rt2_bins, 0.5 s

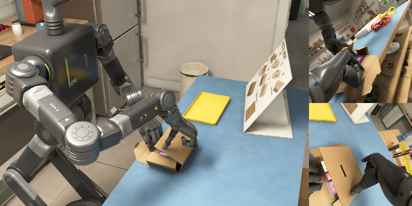R 484 -18 78, -15 -9 -99, 84 51 -17, 72, tips 15 -13 123, 15 104 124, 6 44 75, -10 40 66, -21 39 60. L 348 13 13, 32 -28 -90, -67 60 -43, 0, tips 21 -44 81, 17 -47 124, 6 -44 74, -10 -40 66, -22 -38 59. Base. Camera 834 -1014 869, -36 79 -50, 92 39 -3

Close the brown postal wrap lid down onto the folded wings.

0 119 128 110 128 128 128 63 128 128 128 128 128 128 128 128 128 128 128 128 128 128 128 129 128 128 128 128 128 255 128 128 128 128 128 128 128 128 128 128 128 128 128 128 128 128 128 128
